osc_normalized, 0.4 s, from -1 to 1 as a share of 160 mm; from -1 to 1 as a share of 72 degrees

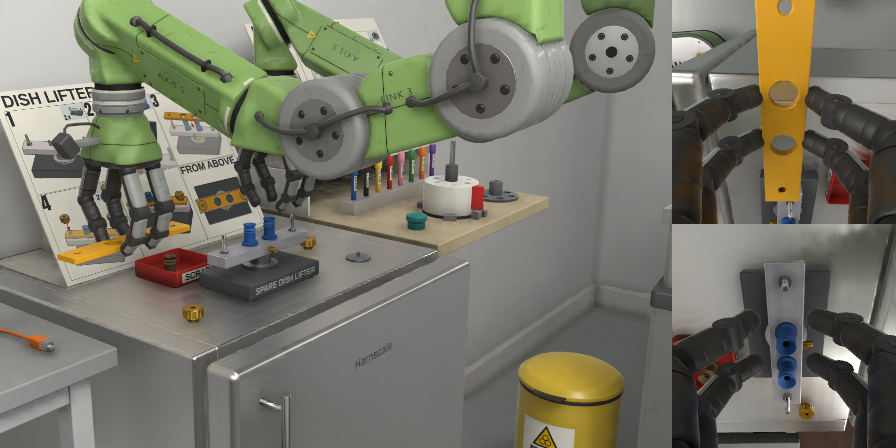R 513 -81 120, 0 0 -100, -100 9 0, 31, tips 18 -24 147, 18 24 146, -18 24 147, -18 -24 147. L 525 206 126, 0 0 -100, 100 -9 0, 26, tips 18 20 146, 18 -21 146, -18 -21 146, -18 21 146. Base. Camera -214 927 422, 51 -82 -27, -85 -53 1

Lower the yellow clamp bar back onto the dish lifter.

[0.003, -0.017, 0.006, -0.001, 0.001, 0.024, 0.45, 0.000, -0.016, 0.003, 0.000, 0.010, -0.001, 0.000, 0.011, 0.001, 0.000, -0.014, 0.002, -0.002, -0.020, 0.000, 0.000, 0.000, 0.000, 0.83, 0.000, 0.000, 0.000, 0.000, 0.000, 0.000, 0.000, 0.000, 0.000, 0.000, 0.000, 0.000, 0.000, 0.000, 0.000]
